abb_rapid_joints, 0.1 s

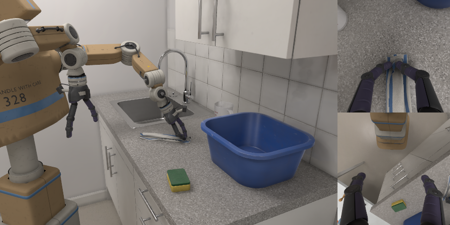R joints 116 -16 -90 87 -84 24 105, 282 38 198, 0 0 -100, 0 100 0, 126, tips 0 -74 146, 0 74 147. L joints 95 47 -123 85 -45 -20 -140, 529 433 23, 47 17 -87, 10 -99 -14, 7, tips 0 13 146, 0 -12 147. Torso joints 586. Camera 892 -703 567, -34 88 -34, 93 36 -1
T_ROB_R: MoveAbsJ [115.6,-16.3,-89.6,87.4,-84.0,24.2,105.1], vmax, fine, tool0;
T_ROB_R: g_MoveTo 126.1;
T_ROB_R: Set_thumb [0.0,-74.4,146.1];
T_ROB_R: Set_index [0.0,73.6,146.7];
T_ROB_L: MoveAbsJ [94.8,47.0,-122.6,85.2,-44.8,-20.2,-139.7], vmax, fine, tool0;
T_ROB_L: g_MoveTo 7.5;
T_ROB_L: Set_thumb [0.0,12.6,145.8];
T_ROB_L: Set_index [0.0,-11.5,146.8];
Set_torso [586.4];

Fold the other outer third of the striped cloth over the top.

T_ROB_L: MoveAbsJ [95.0,47.7,-122.9,85.2,-43.4,-18.6,-142.7], vmax, fine, tool0;
T_ROB_L: g_MoveTo 0.0;
T_ROB_L: Set_thumb [0.0,8.6,145.8];
T_ROB_L: Set_index [0.0,-5.5,146.8];
